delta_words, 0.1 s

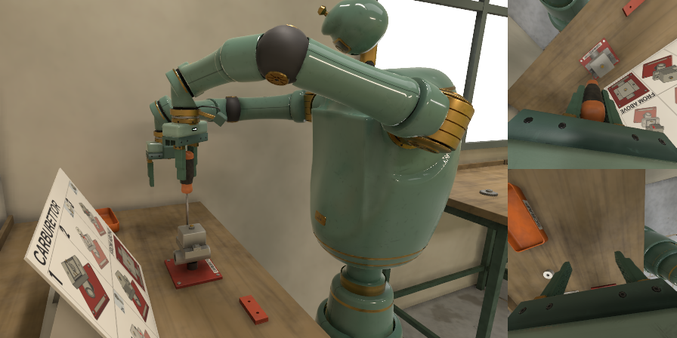R -254 286 1007, -1 100 0, 90 0 43, 80. L -154 206 797, 0 100 0, -46 0 -89, 29. Base. Camera 444, 1 23 97, 100 -3 0

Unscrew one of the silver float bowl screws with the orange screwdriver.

R left 1 down 1 L down 3 away 1 ccw 28 close 29 B500500500
